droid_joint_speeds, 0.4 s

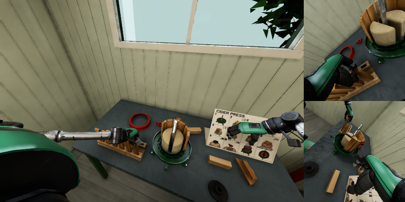R joints 55 32 -40 46 86 -84 -83, 563 -265 271, 0 0 -100, 13 99 0, 65, tips 15 6 124, 21 87 126, 4 87 126, -13 87 122, -27 89 109. L joints 21 73 -60 118 16 -48 72, 385 286 178, 0 0 -100, -100 -5 0, 9, tips 16 -35 125, 24 -59 125, 7 -58 126, -10 -40 62, -21 -39 56. Torso joints 434. Base. Camera 82 35 770, 75 32 -58, 39 -92 0

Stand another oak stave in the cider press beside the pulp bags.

[0.00, 0.00, 0.00, -0.01, 0.00, 0.00, 0.00, 0.33, 0.000, 0.000, 0.000, 0.000, 0.000, 0.000, 0.000, 0.000, 0.000, 0.000, 0.000, 0.000, 0.000, 0.000, 0.000, 0.12, 0.25, 0.14, 0.32, 0.34, -0.15, -0.11, 1.00, 0.000, 0.000, 0.000, 0.000, 0.000, 0.000, 0.000, 0.002, -0.003, 0.000, -0.002, -0.008, -0.001, 0.000, -0.006, 0.000, 0.000, 0.000, 0.000]
